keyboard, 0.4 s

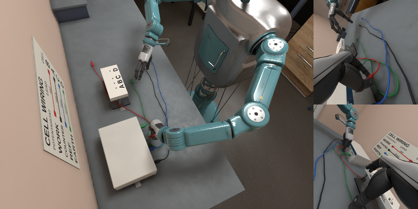R -29 707 597, -13 94 -32, -36 -34 -87, 96, tips 15 -12 123, 21 106 124, 4 106 125. L 28 784 285, -25 96 -10, 38 0 -92, 2, tips 16 -33 124, 17 -56 125, 7 -45 63. Base. Camera 1711, 5 87 50, 100 -6 0

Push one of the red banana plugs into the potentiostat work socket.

L> a4 r1 w1 q1 l1 x2
